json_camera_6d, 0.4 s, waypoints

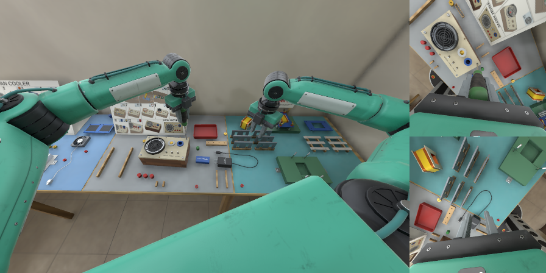R 222 -19 581, 0 66 75, 64 57 -51, 30. L -92 -81 589, -1 65 76, 70 -54 47, 29. Base. Head -20 49. Camera 613, 0 -66 -75
{"right": {"position": [0.222, -0.019, 0.581], "rotation": [0.767, -0.480, 0.426, 0.642, 0.575, -0.507], "gripper": 0.030}, "left": {"position": [-0.092, -0.081, 0.589], "rotation": [-0.713, -0.538, 0.449, 0.701, -0.538, 0.468], "gripper": 0.029}, "base": [0.000, 0.000, 0.000], "head": [-0.351, 0.849]}

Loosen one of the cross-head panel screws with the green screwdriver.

{"right": {"position": [0.222, -0.018, 0.582], "rotation": [0.771, -0.470, 0.430, 0.637, 0.578, -0.510], "gripper": 0.030}, "left": {"position": [-0.092, -0.085, 0.585], "rotation": [-0.983, -0.145, 0.111, 0.182, -0.742, 0.646], "gripper": 0.000}, "base": [0.000, -0.001, 0.000], "head": [-0.352, 0.849]}
